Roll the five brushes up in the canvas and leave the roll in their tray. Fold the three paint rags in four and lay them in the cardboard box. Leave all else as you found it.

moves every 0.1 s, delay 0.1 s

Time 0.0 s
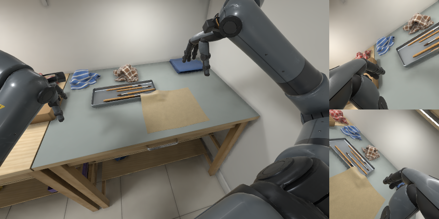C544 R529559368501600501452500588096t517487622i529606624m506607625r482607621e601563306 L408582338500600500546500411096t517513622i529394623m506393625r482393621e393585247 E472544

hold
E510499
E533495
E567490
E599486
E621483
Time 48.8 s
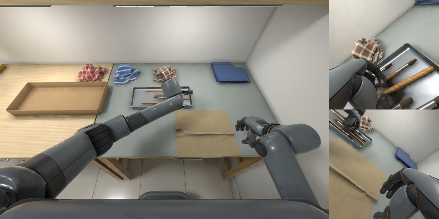C554 R582634313501600500498500600040t517518624i526575624m506575624r485575621e588606202 L508653380500600501506501400003t517467608i525440609m506456575r487459567e446599292 E500554

Lt500498500i499505500
Lt500497500i499505500
Lt500496500i499505500
Lt501499499i500502499
Lt501496497i500503497m500500497r500500497
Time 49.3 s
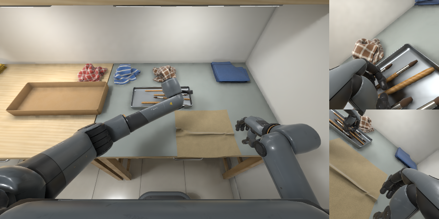C554 R582634313501600500498500600040t517518624i526575624m506575624r485575621e588606202 L508653380500600501506501400000t517466609i525446610m506456575r487459567e446599292 E500554

hold
Lm500500497r500500497
Lm500500497r500500497
hold
Li500501500m500500497r500500497
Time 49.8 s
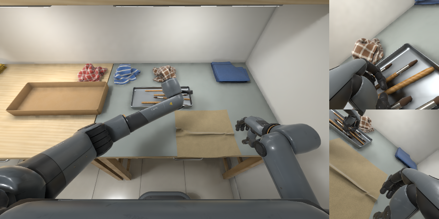C554 R582634313501600500498500600040t517518624i526575624m506575624r485575621e588606202 L508653380500600501506501400000t517466608i525447607m506456570r487459562e446599292 E500554

hold
Lm500500497r500499497
hold
hold
L499499500t501497499m500500499
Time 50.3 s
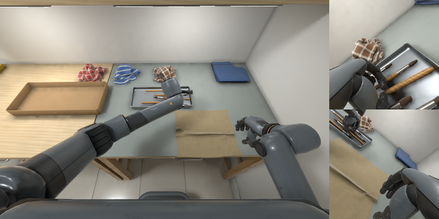C554 R582634313501600500498500600040t517518624i526575624m506575624r485575621e588606202 L508653380500600501506500400000t517465607i525446608m506456567r487459558e446599292 E500554

L499495499t500499499i500501500
L499493500t500501500i500499500m500500501
L500491500500501500500t499504501i500495501m500500504r500501504e496496504
L500485500501504500500t500509501i501489501m500500506r500501505
L499480499502507500500t500502501i500496501m500500506r500501506
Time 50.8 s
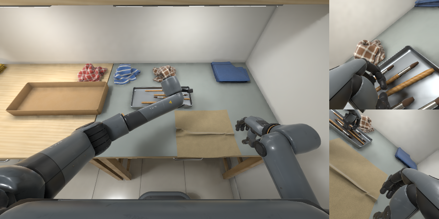C554 R582634313501600500498500600040t517518624i526575624m506575624r485575621e588606202 L508650380500600501505501400000t517466607i525444608m506456569r487459560e445599293 E500554

L500478498503509500500t500505500i500493500m500500504r500500504
L499479498503509500500t500507501i501492500m500500503r500500503
L500486499502506500500
Lt500504500r500500501
hold
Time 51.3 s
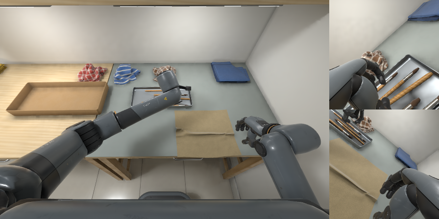C554 R582634313501600500498500600040t517518624i526575624m506575624r485575621e588606202 L508640379501600505492505400016t517476608i526432609m506456575r487460566e438598293 E500554

hold
Li500500501
Lt500503503i500496506m500500504
Lt500512512i501485514m500495522
Lt500523515i502472514m500472542
Lt500529510i503470507m500448543
Lt500523503m500445525
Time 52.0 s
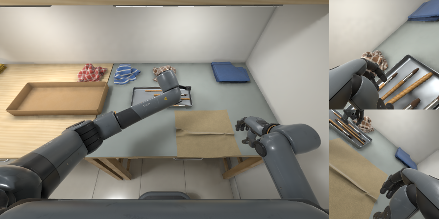C554 R582634313501600500498500600040t517518624i526575624m506575624r485575621e588606202 L508640379501600505492505400040t517488620i527414623m506450600r487460566e438598293 E500554

Lm500467506
Lt500506498i500498499m500484499
Lt500503499
Lt500495501i500502501m500503500
L500501500i500503500
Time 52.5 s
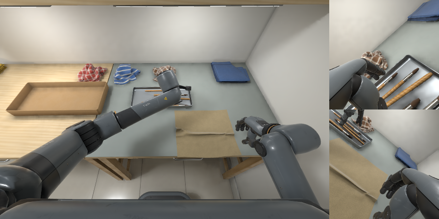C554 R582634313501600500498500600040t517518624i526575624m506575624r485575621e588606202 L508640379501600505492505400096t517512622i529397624m506394624r487460566e438598293 E500554

L499502500t500492501i500505500m500507500
L499503499t500493501i499510500m500505500
L500503499t500492500i499506500m500507500
L501502500t500489500i499508500m500511500
L501502500t500489500i499511500m500512500
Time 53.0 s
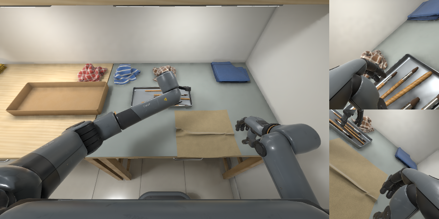C554 R582634313501600500498500600040t517518624i526575624m506575624r485575621e588606202 L508642379501600505492505400080t517501624i528407625m506404624r487460566e438598293 E500554

L500502500t500488500i499511500m500512500
L500503500t500488500i499511500m500512500
L500503500t500490500i499511500m500512500
L500503500t500491500i499512500m500512500
L500502500t500491500i499513500m500512500
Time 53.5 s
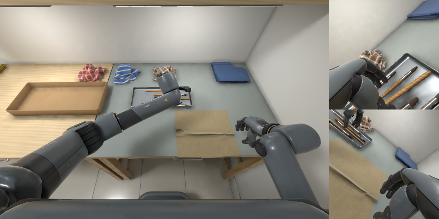C554 R582634313501600500498500600040t517518624i526575624m506575624r485575621e588606202 L508643379501600505492505400044t517483624i526423625m506423625r487460566e439598293 E500554

L500502500t500491500i499506500m500510500
Lt500491500i499506500m500505500
L500501500t500496500m500503500
Lt500496500
Lt500496499i500504499m500503499
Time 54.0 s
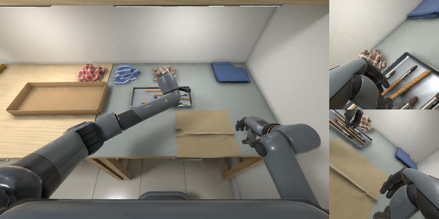C554 R582634313501600500498500600040t517518624i526575624m506575624r485575621e588606202 L508644379500600505492505400019t517471624i525436625m506436625r487460566e439598293 E500554

Lt500498500i500501500m500501500
hold
Li500499500
L500504500
L500509500
L500511500
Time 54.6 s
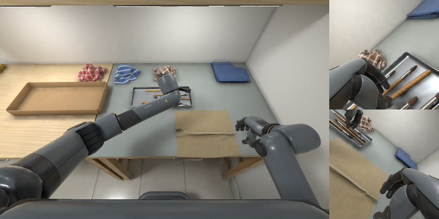C554 R582634313501600500498500600040t517518624i526575624m506575624r485575621e588606202 L508644379501600505492505400015t517469624i525438625m506438625r487460566e439598293 E500554

L500511500
L500508499
L499506499
L499504500
L499503500
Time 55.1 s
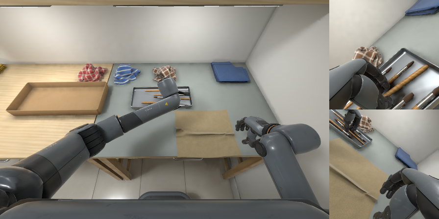C554 R582634313501600500498500600040t517518624i526575624m506575624r485575621e588606202 L508649379501600505492505400015t517469624i525438625m506438625r487460566e440599292 E500554

L500502500
Lm500499500
hold
hold
hold
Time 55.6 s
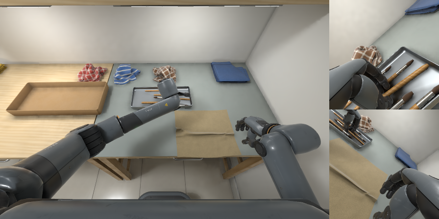C554 R582634313501600500498500600040t517518624i526575624m506575624r485575621e588606202 L508650379500600505492505400015t517469624i525438625m506438624r487460566e440600291 E500554

L500502500m500498501
hold
hold
Lm500498501
Lt500500499
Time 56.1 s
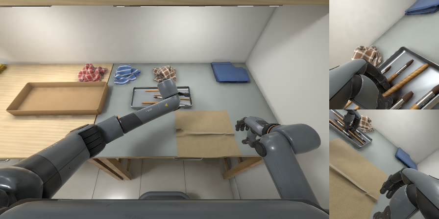C554 R582634313501600500498500600040t517518624i526575624m506575624r485575621e588606202 L508650379500600505492505400015t517469624i525438625m506438624r487460566e440600292 E500554

L500503501
hold
Lm500497501
Lt500500501
Lm500496502
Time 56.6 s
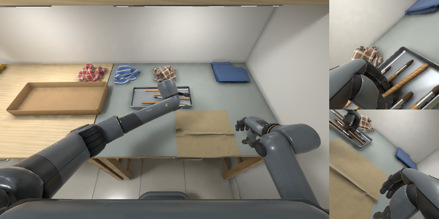C554 R582634313501600500498500600040t517518624i526575624m506575624r485575621e588606202 L508650379500600505492505400014t517469623i525438625m506439624r487460566e440600292 E500554

hold
hold
hold
Lt500495500i500505500m500504501
Lm500505500
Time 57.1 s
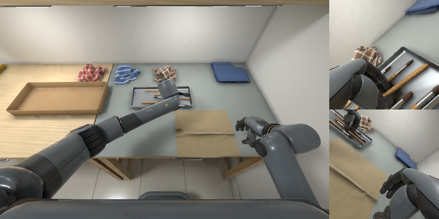C554 R582634313501600500498500600040t517518624i526575624m506575624r485575621e588606202 L508650379500600505492505400014t517468624i525438625m506438625r487460566e440600292 E500554

Lt500494500i499505500m500505500
Lt500494500i499506500m500506500
Lt500498500i499506500m500501500
Lt501495498i500502499m500502498
L499504500i500500499r500500498
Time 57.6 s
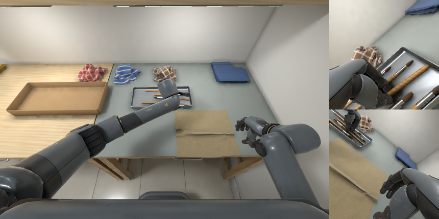C554 R582634313501600500498500600040t517518624i526575624m506575624r485575621e588606202 L508650379501600505492505400006t516466625i524444626m506443626r487460566e440600292 E500554

hold
Li500501499m500501500r500500498
hold
hold
L499499500
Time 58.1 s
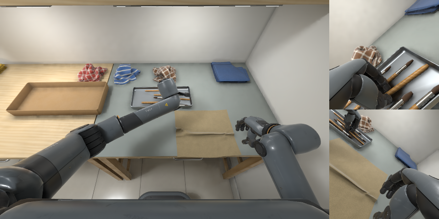C554 R582634313501600500498500600040t517518624i526575624m506575624r485575621e588606202 L508650379501600505492505400006t517465624i524442625m506443625r487460564e440600292 E500554

L499495500
L499492500
L499490500t500498500m500502499r500500499
L499490500t500499500
L500490500e496496504
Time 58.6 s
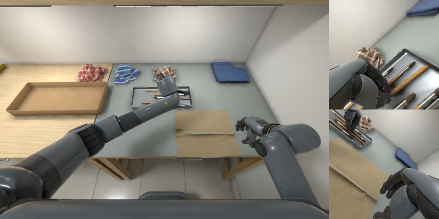C554 R582634313501600500498500600040t517518624i526575624m506575624r485575621e588606202 L507647379500600505492505400000t517461623i524444624m506444624r487460564e439599292 E500554

L500494500t499497500i500504500m500504500r500500503
hold
Li500504500r500500503
Lt501499500i500501500m500501500r500500501
Lt501498500r500500499
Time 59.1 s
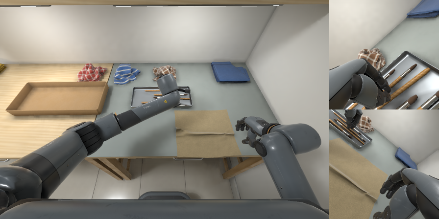C554 R582634313501600500498500600040t517518624i526575624m506575624r485575621e588606202 L507645379501600505492505400000t516459623i524447625m506448624r487460566e438598293 E500554

L499501500499499500500t501500500i500499500m500499500r500500499
L498502500497498500500t500501500i500498500m500497500
L499502500497498500500t500508500i501493500m500491500r500500501
L500502500497498500500t500509500i501492500m500491500
L499506500
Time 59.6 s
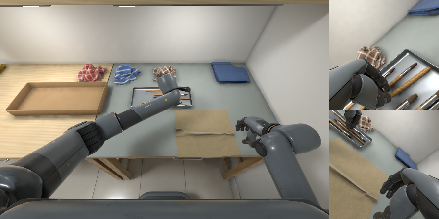C554 R582634313501600500498500600040t517518624i526575624m506575624r485575621e588606202 L507646379500600501495501400005t517463624i524442625m506442624r487460566e439598293 E500554

L499510500
L499510501
L500506502
L500504502
L500504502
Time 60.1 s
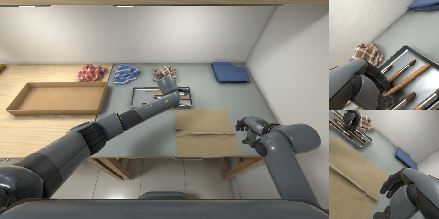C554 R582634313501600500498500600040t517518624i526575624m506575624r485575621e588606202 L507649379500600500495500400014t517468624i525438625m506438624r487460567e441598293 E500554

L500503503500499500500
L500502505500498500500
L500502507500497500500m500498501
L499503507t500503500i500496500m500495501
L499504504499498500500t500504500i501494500m500492502
